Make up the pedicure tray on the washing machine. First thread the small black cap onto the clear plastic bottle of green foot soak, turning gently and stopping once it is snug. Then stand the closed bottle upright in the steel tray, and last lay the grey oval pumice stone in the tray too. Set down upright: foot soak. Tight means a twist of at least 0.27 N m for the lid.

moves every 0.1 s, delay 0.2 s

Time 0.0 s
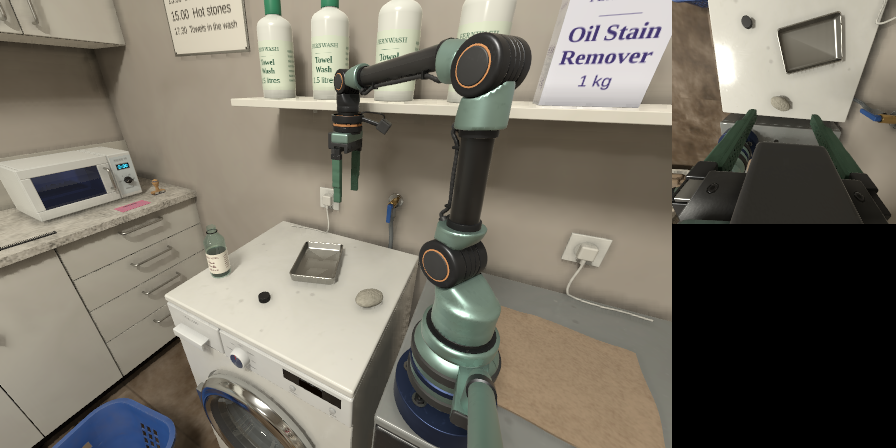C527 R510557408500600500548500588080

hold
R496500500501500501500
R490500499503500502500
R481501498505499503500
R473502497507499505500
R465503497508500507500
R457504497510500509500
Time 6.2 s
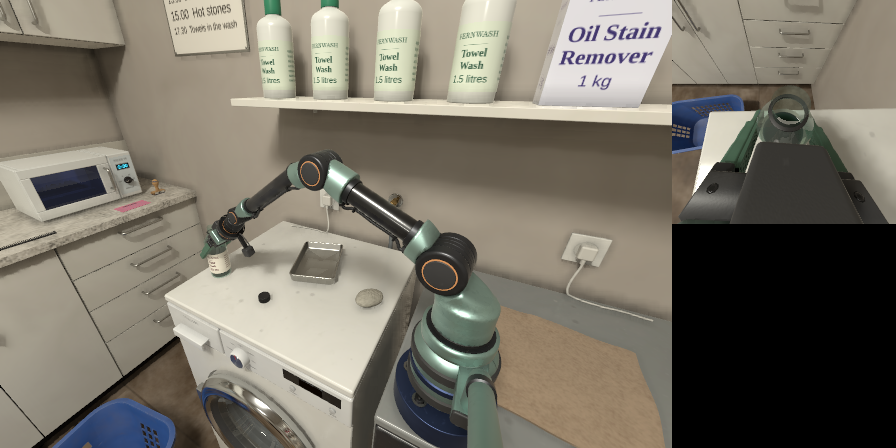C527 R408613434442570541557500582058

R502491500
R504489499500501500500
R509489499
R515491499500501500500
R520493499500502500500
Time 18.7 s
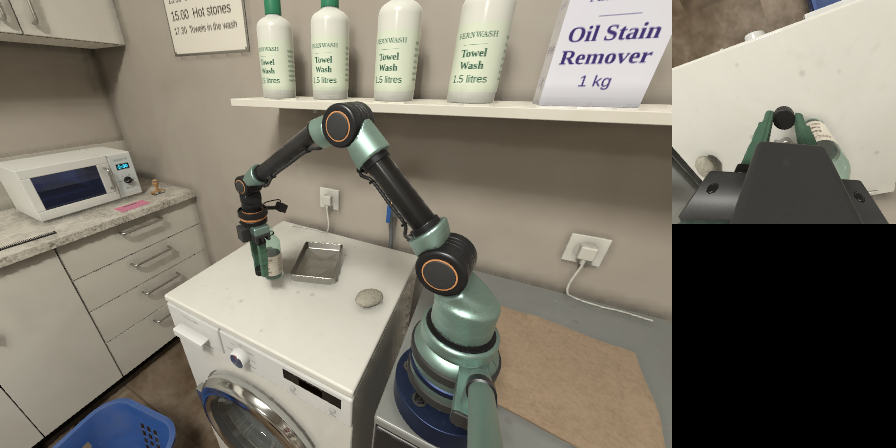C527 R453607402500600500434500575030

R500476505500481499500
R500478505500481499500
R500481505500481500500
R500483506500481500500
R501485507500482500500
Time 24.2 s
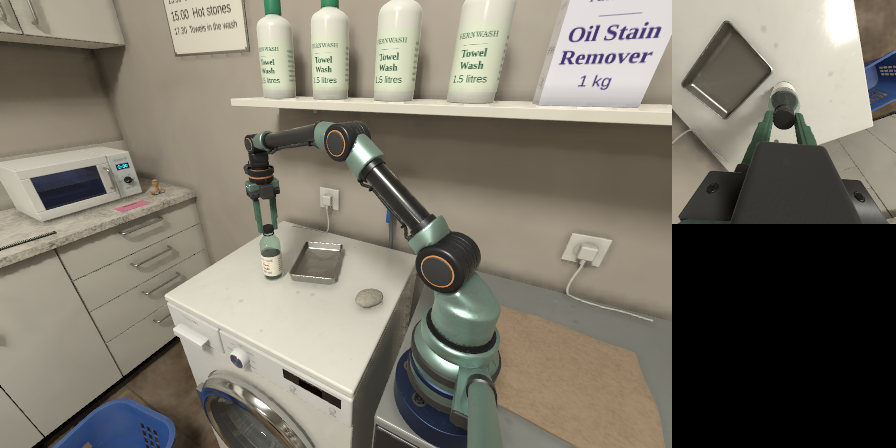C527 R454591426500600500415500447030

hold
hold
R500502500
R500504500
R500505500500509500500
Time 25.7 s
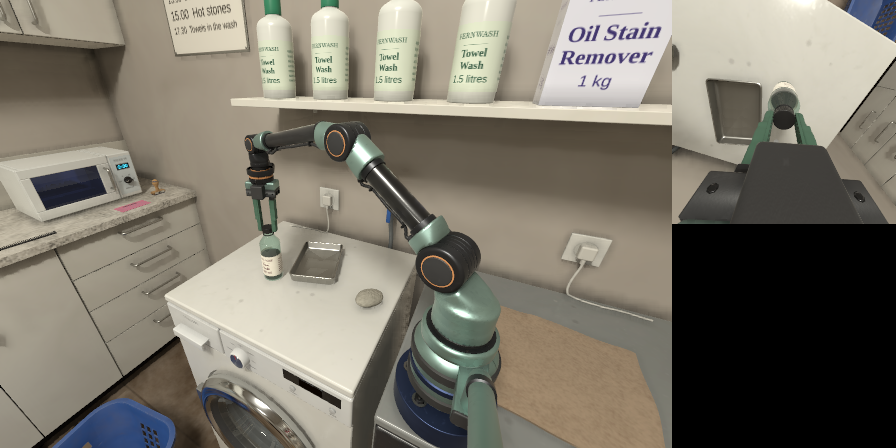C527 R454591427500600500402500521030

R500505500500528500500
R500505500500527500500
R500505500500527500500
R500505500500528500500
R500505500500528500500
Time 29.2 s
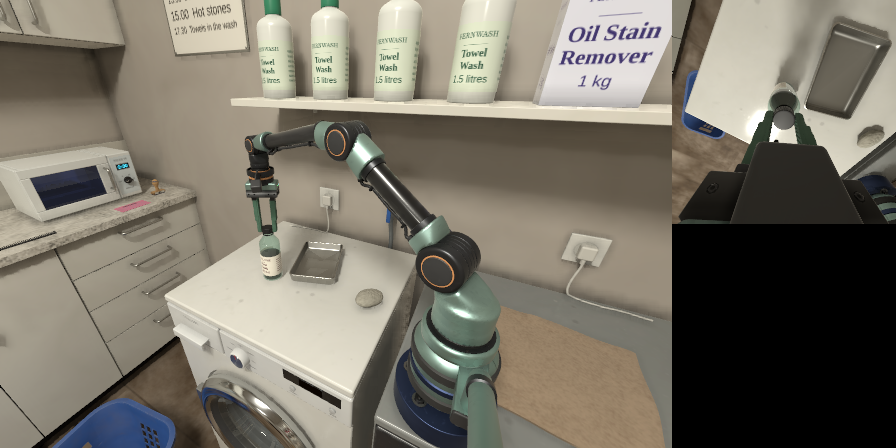C527 R454592427500600500600500496030

R501506499500522500500
R501506499500522500500
R501507500500522500500
R501506500500522500500
R501506500500521500500
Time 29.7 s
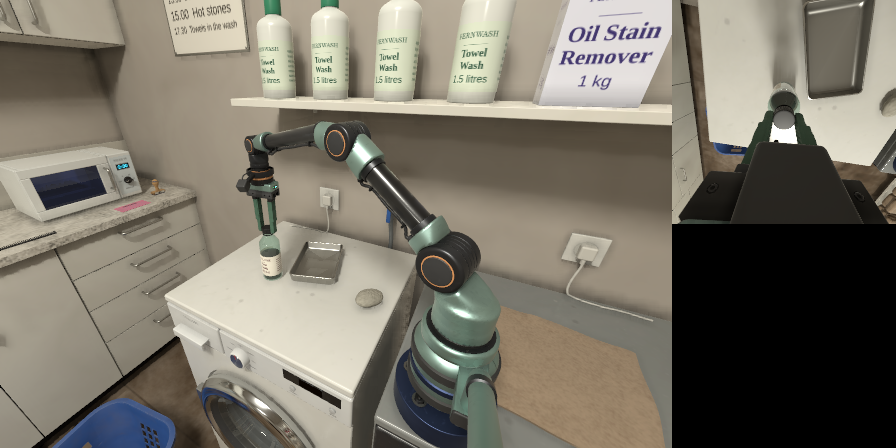C527 R454592427500600500591500458030

R501507500500521500500
R501506500500522500500
R501506499500522500500
R501506499500522500500
R500507499500522500500
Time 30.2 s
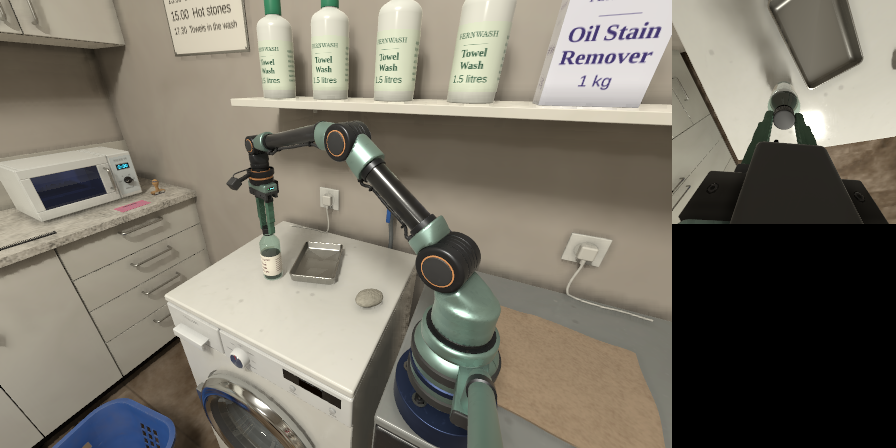C527 R454592427500600500568500427030

R500506500500522500500
R500506500500522500500
R500506500500521500500
R500506500500517500500
R501506500500512500500
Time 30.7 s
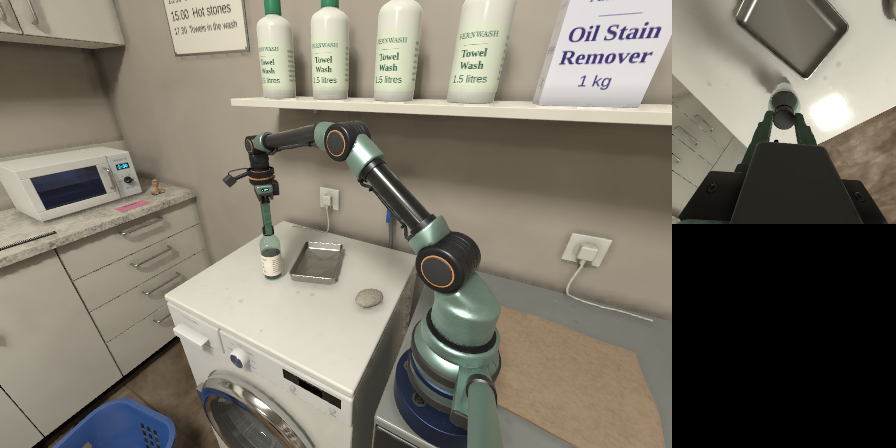C527 R454592427500600500535500406030

R501506500500509500500
R501506500500508500500
R500506499500507500500
R500506499500507500500
R500506500500508500500
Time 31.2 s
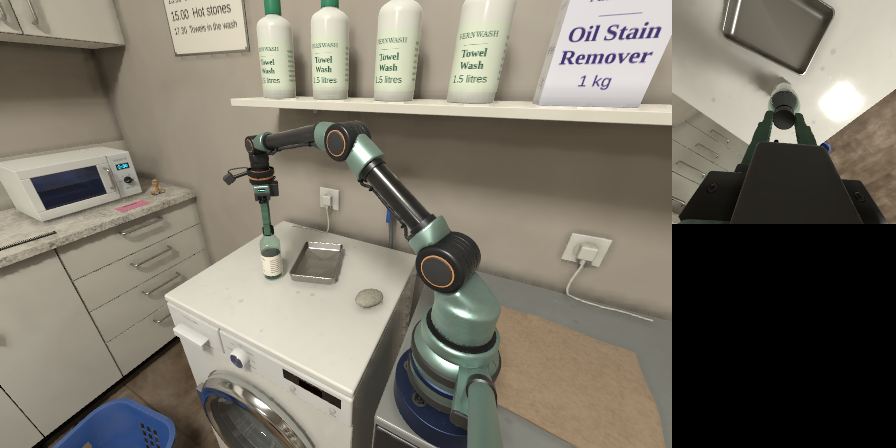C527 R454592427500600500516500401030

R500506500500508500500
R501506500500507500500
R501506500500507500500
R501507500500508500500
R500506500500508500500
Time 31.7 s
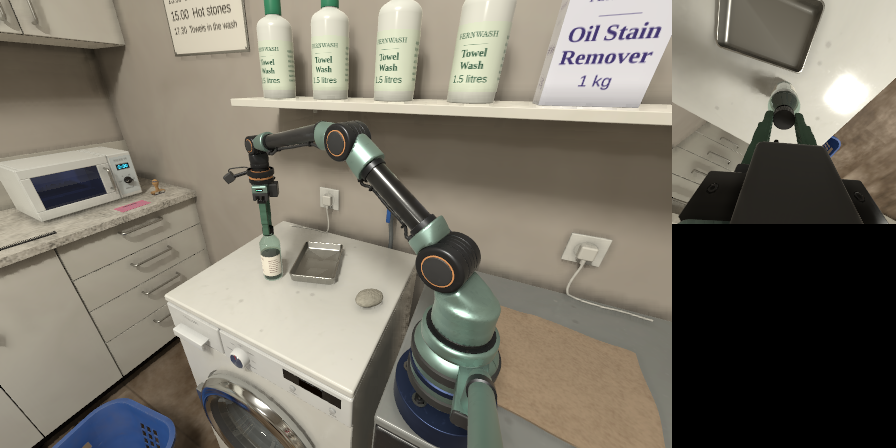C527 R454592426500600500504500400030

R500506500500512500500
R500506500500517500500
R501507500500516500500
R501506499500512500500
R501507499500509500500
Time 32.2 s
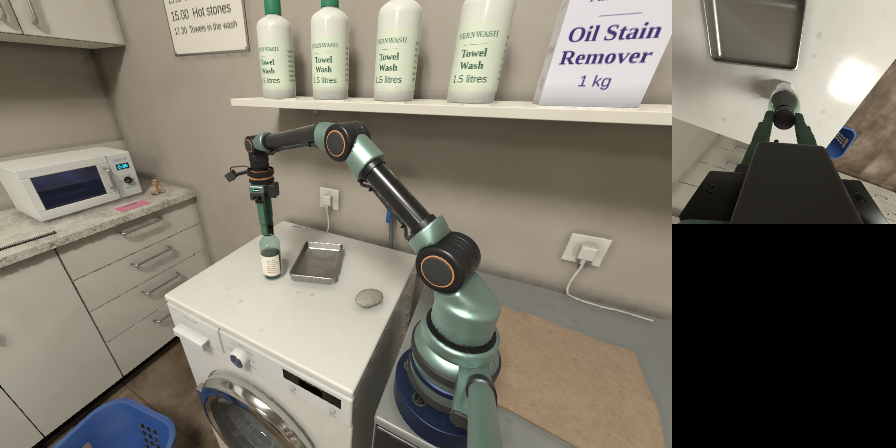C527 R454592427500600500482500402030

R500507499500508500500
R500506500500507499500
R500506500500508500500
R501506500500512500500
R501506500500517500500
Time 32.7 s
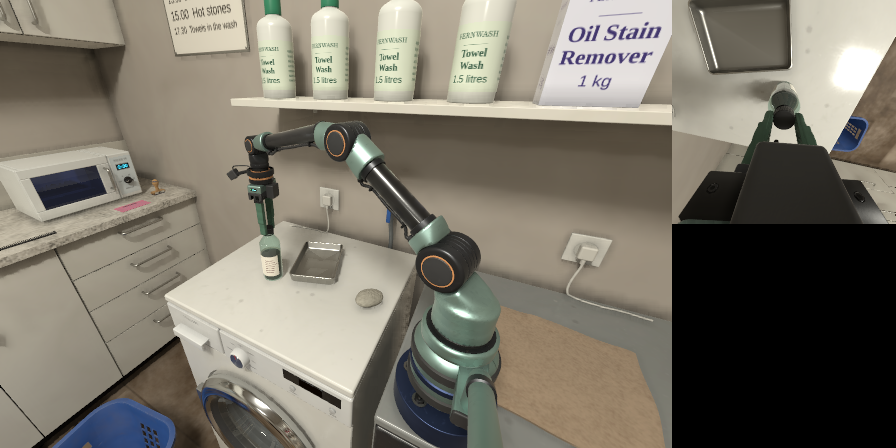C527 R454592426500600500467500405030

R501506500500514500500
hold
hold
R500502500
R500503500
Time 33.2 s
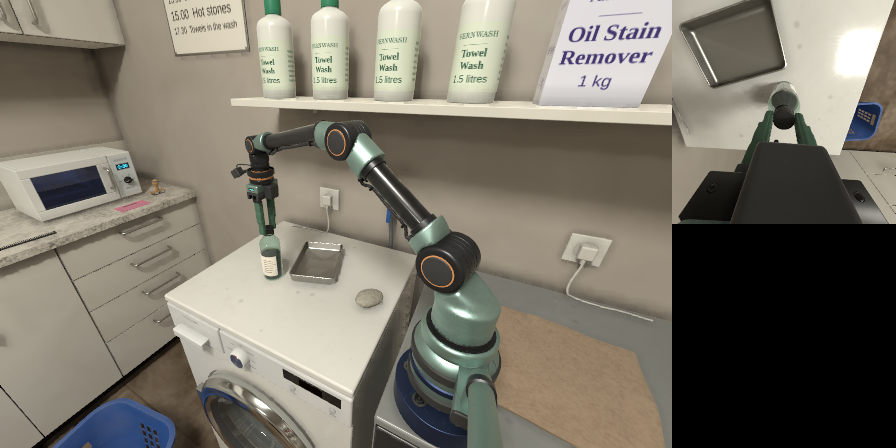C527 R454592426500600501451500413030

R500504500
hold
hold
R500503499
R500503499500501500514
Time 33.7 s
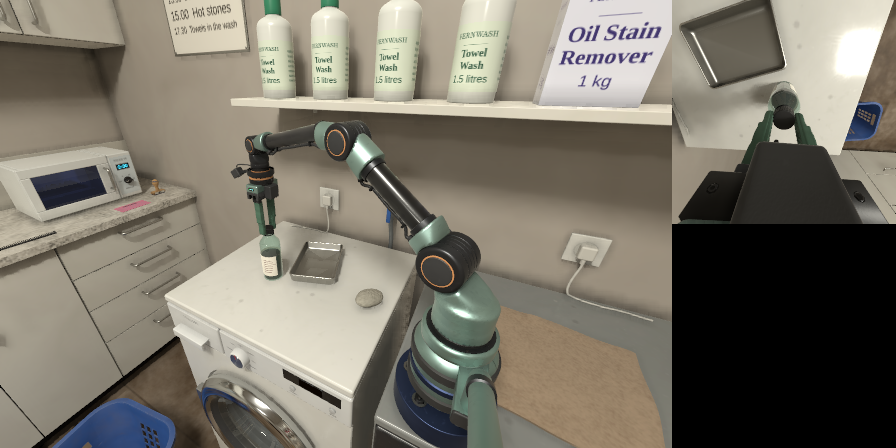C527 R454592426500600500450500413030

R500503500499501499512
hold
R500500500500500500500
R500500500501497501500
R500500500500486500500
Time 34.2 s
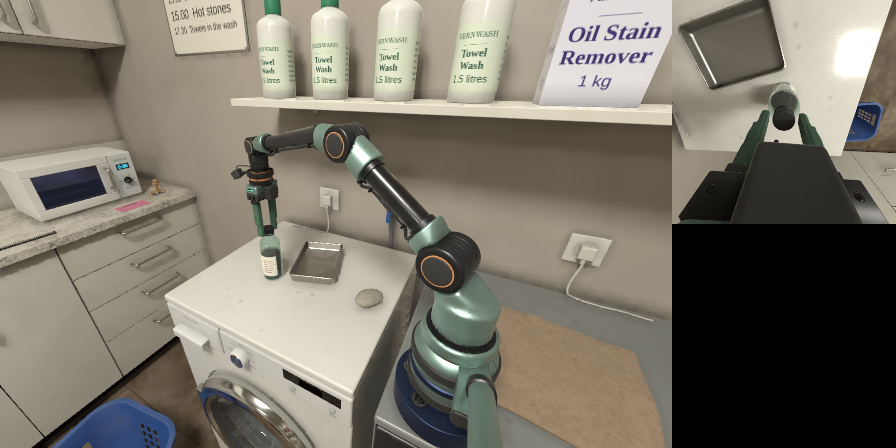C527 R454593426501600500450500414042

R500500500500472500500
R500499500500459500500
R500499500500451500500
R500500500500447500500
R500501500500446500500
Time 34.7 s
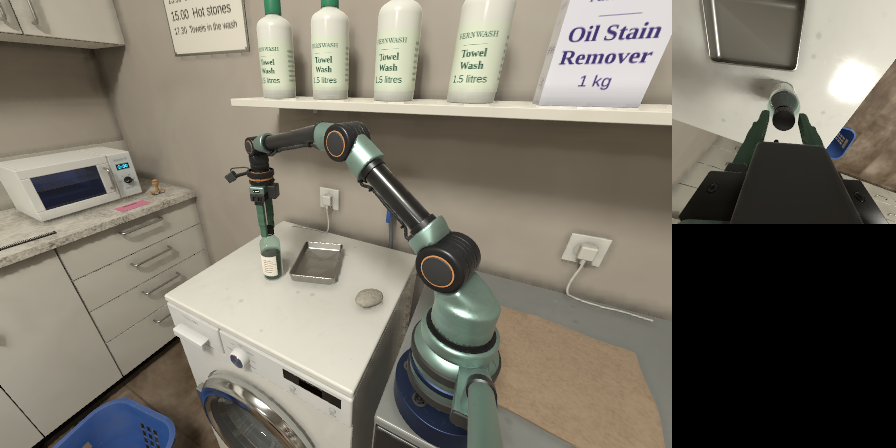C527 R454592426500600500494500400042

R500500500500445500500
R500500500500445500500
R500500500500446500500
R500500500500447500500
R500499500500454500500
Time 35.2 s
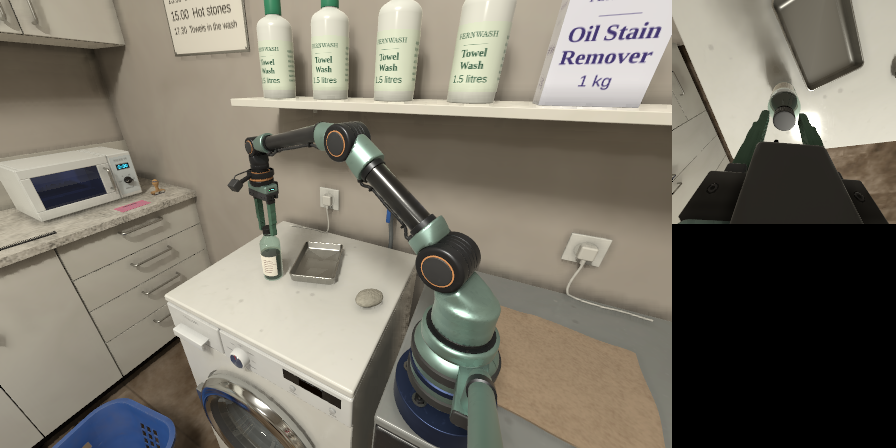C527 R455593427500600500581500441042

R500499500500464500500
R500500500500479500500
hold
hold
hold
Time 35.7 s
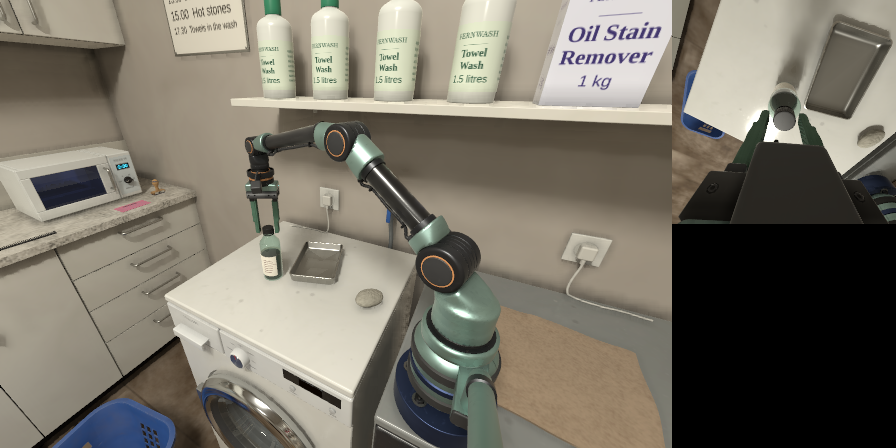C527 R455592427500600500600500501042

R501500500500500500494
hold
hold
R500499500
R500499500500500500464
hold
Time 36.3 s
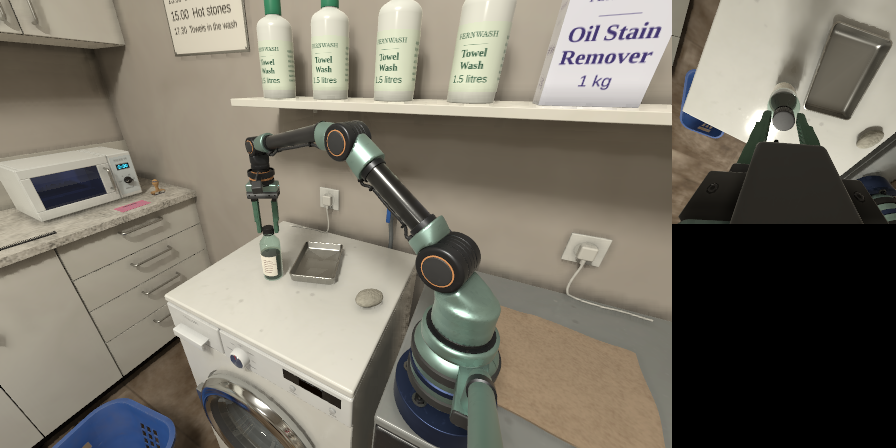C527 R455592427500600500600500501036

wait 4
R500501500
R500504500
R500507500
R500510500
R500512500
R500514500
